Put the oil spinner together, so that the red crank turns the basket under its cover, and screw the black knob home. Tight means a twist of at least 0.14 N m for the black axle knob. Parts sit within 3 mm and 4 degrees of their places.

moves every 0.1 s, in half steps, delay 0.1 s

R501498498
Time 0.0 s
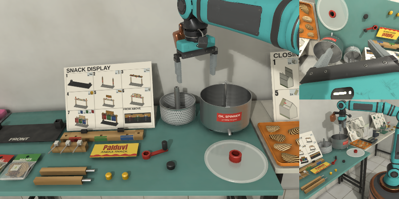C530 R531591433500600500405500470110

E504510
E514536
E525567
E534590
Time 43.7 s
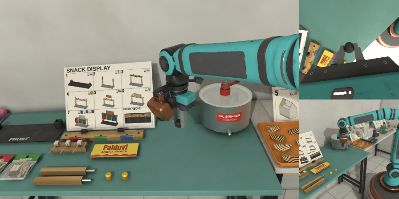C530 R515625422499600500570501428029

R581426577500464497500
R587434581500466497500
R589442585500466497500
R590452588502466499500
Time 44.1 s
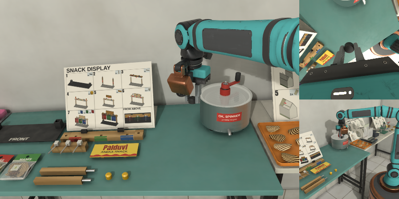C530 R532611438499600500585500448029

R594460590502464499500
R595468591502464499500
R597476593501466497500
R597488595501466497500
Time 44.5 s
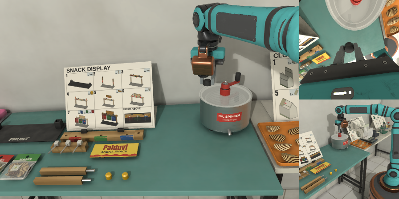C530 R548604455499600500595501468029

R596500594501466497500
R589518587502468499500
R579534576500474500500
R556544553500484498500
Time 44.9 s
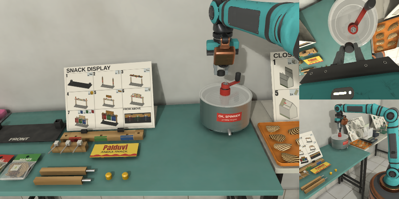C530 R564606470499600500599501487029

R532544530502492498500
R511530509
hold
R500502498500500500500
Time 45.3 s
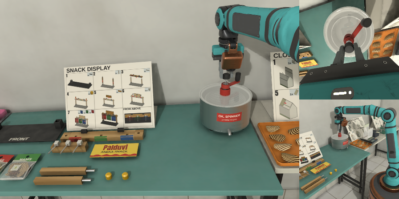C530 R568612474500600500600500491029

hold
hold
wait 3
R498496496
hold
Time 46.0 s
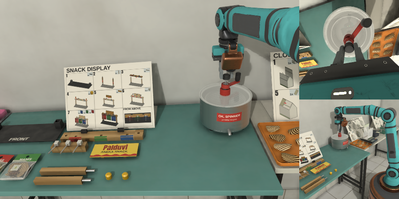C530 R568613474500600500600500490029

hold
hold
R500504498
R500512498
R500516498
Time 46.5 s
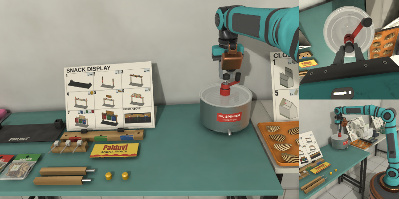C530 R568613474500600500600500490029

R500516498
R500514498
R500512498
R500508498
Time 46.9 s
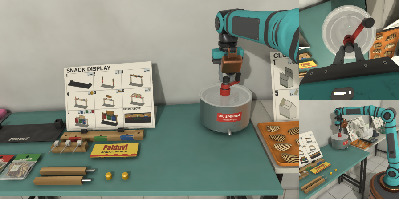C530 R568616474500600500600500490029

hold
hold
R500502498500546500500
R500502498500592500500
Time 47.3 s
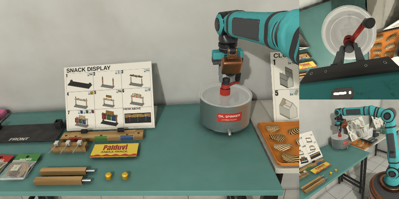C530 R568617474500600500599500489029

R500502498500626500500
R499502498500634500500
R499502498500636500500
R500502497500634500500
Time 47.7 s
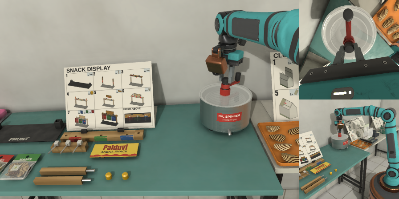C530 R568617474500600500566500425029

R500502497500634500500
R499502497500634500500
R498502498500636500500
R498502498500636500500
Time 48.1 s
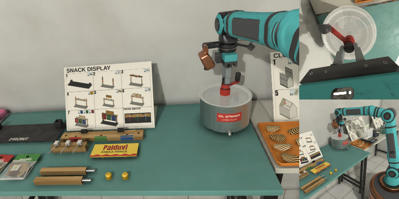C530 R568617474500600500489500401029

R500502498500636500500
R499502498500634500500
R499502498500634500500
R499502499500636500500
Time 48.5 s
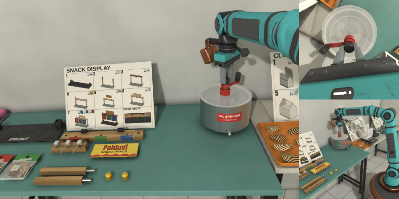C530 R568617474500600500413500450029

R499502497500636500500
R499502497500636500500
R498502498500634500500
R498502498500634500500
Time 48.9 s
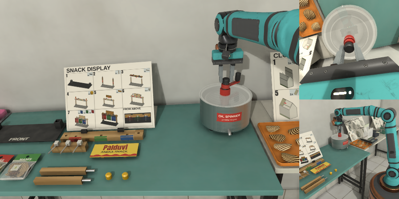C530 R568617474500600500402500522029

R499502498500634500500
R499502498500636500500
R499502499500636500500
R498502499500636500500
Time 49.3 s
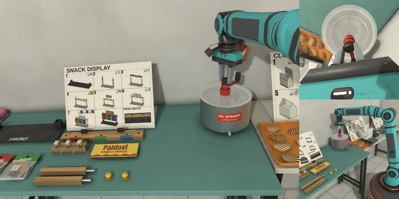C530 R568617474500600500450500587029

R499502497500634500500
R498502498500634500500
R500502498500636500500
R500502498500636500500
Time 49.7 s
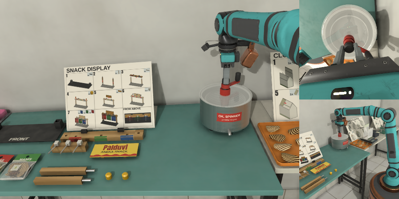C530 R568617474500600500531500595029

R499502498500636500500
R499502498500628500500
R499502499500588500500
R499502497500544500500
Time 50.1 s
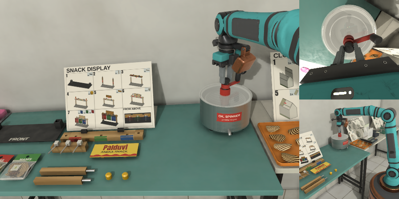C530 R568617474500600500590500543029

hold
hold
hold
R499498497
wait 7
R499498497500500500515
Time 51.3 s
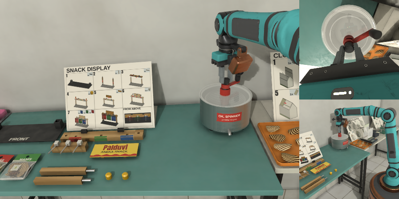C530 R568617474500600500594500533029

hold
hold
hold
R501496498
R501498498500472500500
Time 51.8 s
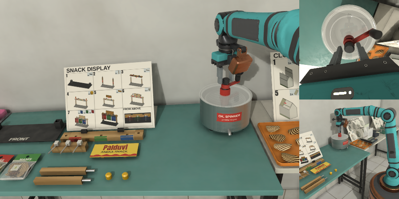C530 R568617474500600500594500533044

R501500498500428500500
R499502497500392500500
R499500497502376501500
R500498497502372501500
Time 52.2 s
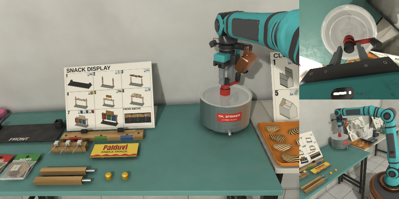C530 R568618474500600500563501578044

R500496497502370499500
R499496498502370499500
R499496498502370499500
R500496498500370500500
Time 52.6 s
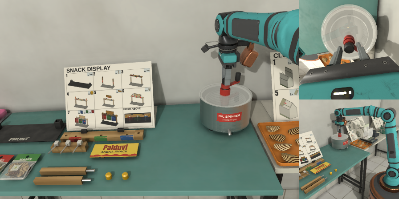C530 R568618474500600500487500599044

R500498498500370500500
R499498497500370500500
R499498497502370501500
R500496497501372501500
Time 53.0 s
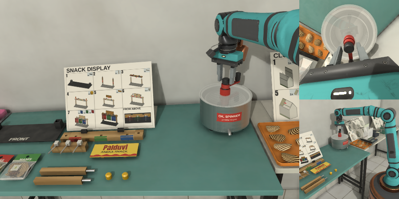C530 R568618474500600499419500558044

R500496497503372500500
R499496498502370499500
R500496498502370500500
R498498498500370500500
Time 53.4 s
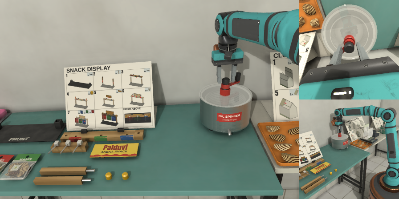C530 R568617474500600500400500491044

R500498498500372500500
R499498497500370500500
R499496497500370500500
R500496497500370500500
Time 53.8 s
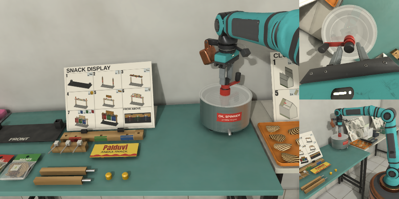C530 R568618474500600500438500422044

R499496498500372500500
R499496498500372500500
R500498498500370500500
R500498498500370500500
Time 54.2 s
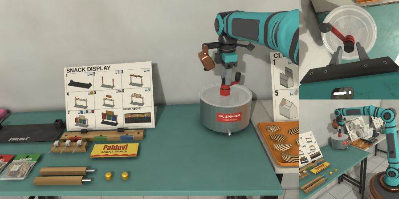C530 R568617474500600500523500403044

R500498498500370500500
R499496497500390500500
R500496497500422500500
R500496497500456500500
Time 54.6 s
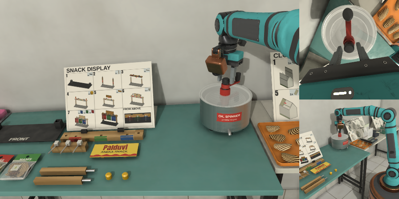C530 R568617474500600500577500437044

R499498498500480500500
hold
R499498498500500500460
R501498497500500500460
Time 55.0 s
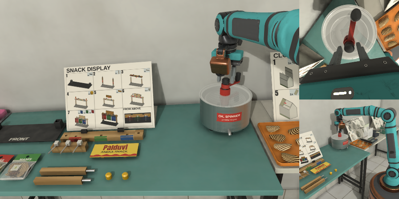C530 R568617474499600500585500448044

R501498497500500500465
hold
hold
R499498498500530500500
R499498498500574500500
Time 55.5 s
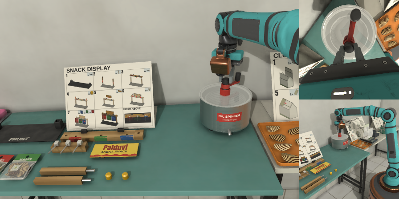C530 R568617474499600500585500448029

R499498498500612500500
R499498499500628500500
R500498497500632500500
R499498497500632500500
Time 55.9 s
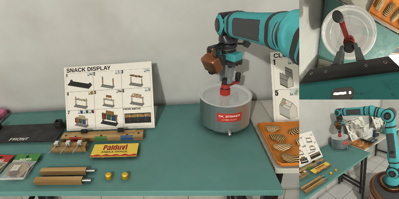C530 R568617474500600500534500406029

R500498498500632500500
R500498498500632500500
R500498498498632500500
R499498498498634501500
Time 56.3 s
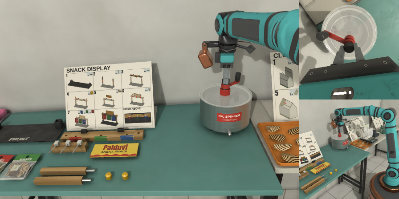C530 R568617474500600500454500411029

R499498498498634501500
R500498497500634500500
R499498497500632500500
R499498497500632500500
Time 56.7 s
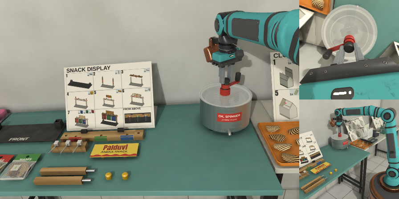C530 R568617474500600500403500475029

R498498498500632500500
R500498498500632502500
R499498496501632502500
R498498496500634500500
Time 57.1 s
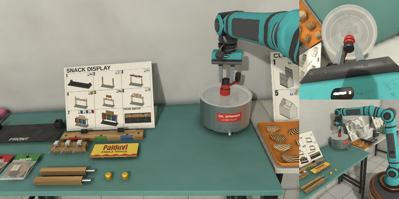C530 R568617474500600500416500554029

R497498497500634500500
R498498499500632500500
R499498497500632500500
R499498498500632500500
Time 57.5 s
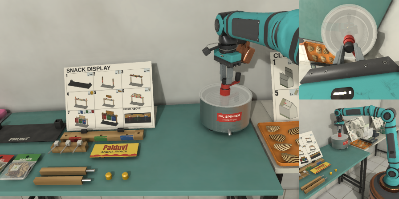C530 R568618474500600500473500596029

R498498498500634500500
R498498498500634500500
R499498498500632500500
R499498498501632502500
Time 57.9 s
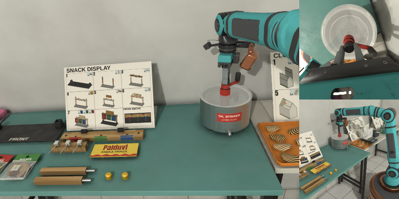C530 R568618474500600500553500585029

R499498499500604500500
R498498499500560500500
hold
hold
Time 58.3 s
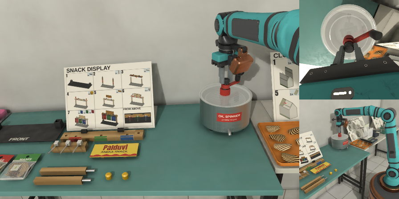C530 R568618474500600500594500535029

hold
R499496497502500501515
hold
hold
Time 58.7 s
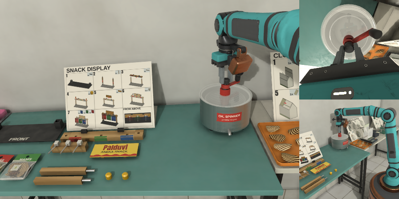C530 R568618474500600500595500532035

hold
R501498498500488500500
R501498498500450500500
R498498499500408500500
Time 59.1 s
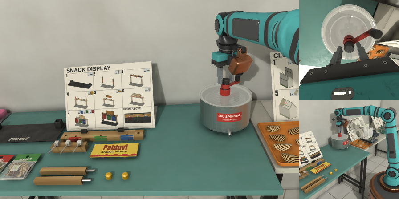C530 R568617474500600500593500537044

R498498499500380500500
R499498497500372500500
R500496497500370500500
R501496497502370499500
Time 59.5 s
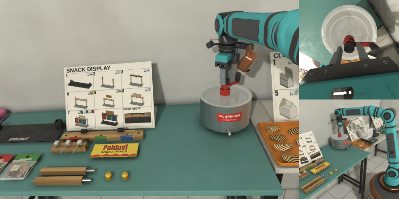C530 R568618474500600500546500589044

R499496498502370499500
R500498498502370500500
R500498498500370500500
R499498498500370500500
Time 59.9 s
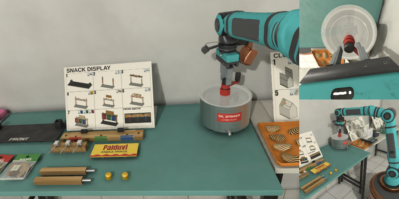C530 R568617474500600500477500597044

R499498497500370500500
R500496497502370501500
R500496497501370501500
R501498497502370499500
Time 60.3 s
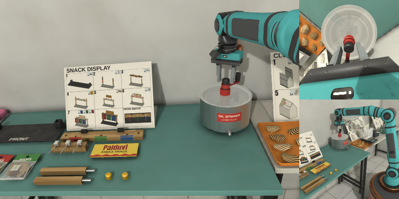C530 R568618474500600500413500550044

R499498498502370499500
R500498498500372500500
R500496498500372500500
R501498498500370500500
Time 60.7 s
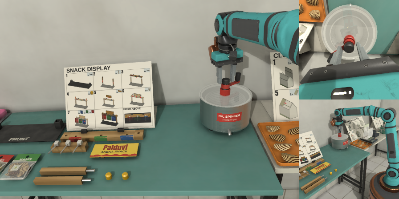C530 R568617474500600500404500471044

R499498497500370500500
R500498497500370500500
R499496498500370500500
R499496498501370502500
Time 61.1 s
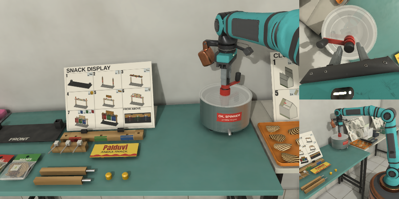C530 R568618474500600500464500407044

R499496498500370500500
R500498498500370500500
R500498498500370500500
R499498497500378500500
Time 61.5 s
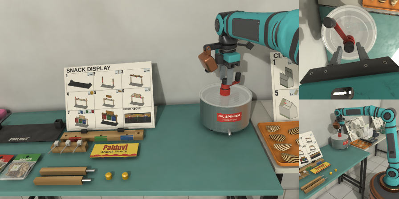C530 R568617474500600500543500410044

R499498497500406500500
R500496497500438500500
R500496497500470500500
hold
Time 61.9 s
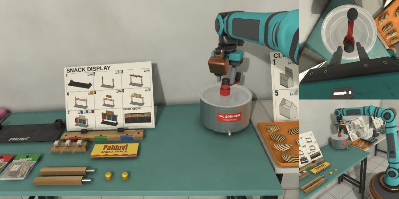C530 R568617474499600500583501444044

R499498498
R499498498500500500460
R499498498500500500460
R499498498500500500467
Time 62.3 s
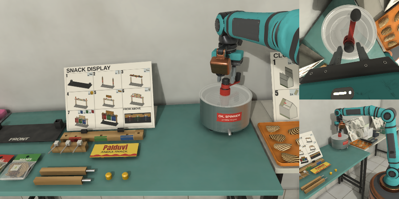C530 R568617474499600500585501448033

hold
R499498498500510500500
R499498498500550500500
R499498498500594500500
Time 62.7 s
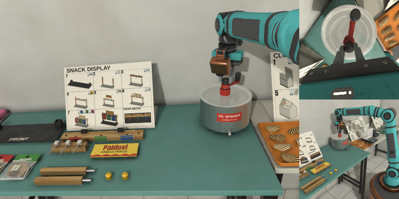C530 R568617474499600500580500440029

R499498498500622500500
R500498497500630500500
R499498497500632500500
R499498497500634500500
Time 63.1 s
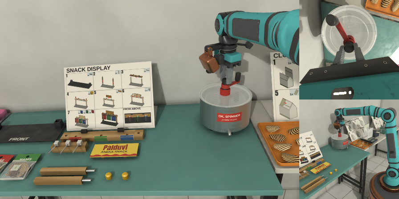C530 R568617474500600500515501401029

R500498498498634500500
R500498498498632500500
R499498498498632501500
R499498498500632500500
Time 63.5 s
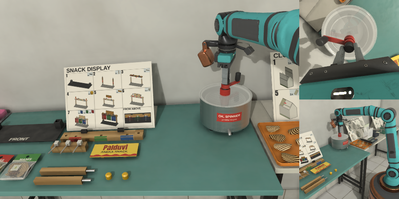C530 R568618474500600500437500423029

R500498497500634500500
R500498497502634501500
R499498497500632500500
R499498498500632500500
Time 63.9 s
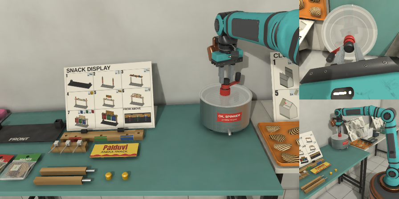C530 R568618474500600500401500485029

R498498498500632502500
R499498496500634502500
R499498496500632500500
R499498498500632500500
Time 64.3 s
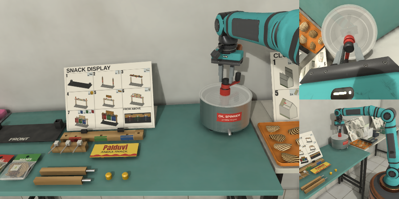C530 R568618474500600500422500562029

R499498499500632500500
R499498497500634500500
R499498497500634500500
R498498498500632500500
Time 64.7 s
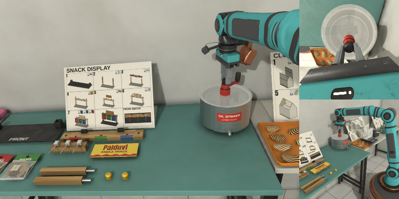C530 R568618474500600500504500600029

R498498498500632500500
R500498498500632500500
R499498498500634500500
R499498498500622500500
